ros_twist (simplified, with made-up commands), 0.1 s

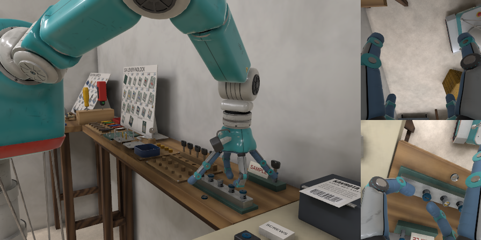R 299 -557 48, 1 3 -100, 64 77 3, 27, tips 0 -20 111, 93 0 111, 0 21 112, -94 0 111. L 269 502 236, 0 0 -100, 42 -91 0, 126, tips 0 73 123, 73 0 123, 0 -73 123, -73 0 123. Base. Camera -240 -864 294, 75 64 -18, 65 -76 0

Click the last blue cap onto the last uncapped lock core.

right_twist: {linear: {x: -0.020, y: 0.170, z: -0.032}, angular: {x: -0.11, y: 0.00, z: 0.62}}
right_gripper: {position: 0.020}
right_thumb: {thumb_x: 0.000, thumb_y: 0.010, thumb_z: -0.001}
right_index: {index_x: 0.000, index_y: 0.000, index_z: 0.000}
right_middle: {middle_x: 0.000, middle_y: -0.011, middle_z: -0.002}
right_ring: {ring_x: 0.000, ring_y: 0.000, ring_z: 0.000}
left_twist: {linear: {x: 0.000, y: 0.000, z: 0.000}, angular: {x: 0.00, y: 0.00, z: 0.00}}
left_gripper: {position: 0.126}
left_thumb: {thumb_x: 0.000, thumb_y: 0.000, thumb_z: 0.000}
left_index: {index_x: 0.000, index_y: 0.000, index_z: 0.000}
left_middle: {middle_x: 0.000, middle_y: 0.000, middle_z: 0.000}
left_ring: {ring_x: 0.000, ring_y: 0.000, ring_z: 0.000}
cmd_vel: {linear: {x: 0.000, y: 0.000}, angular: {z: 0.00}}
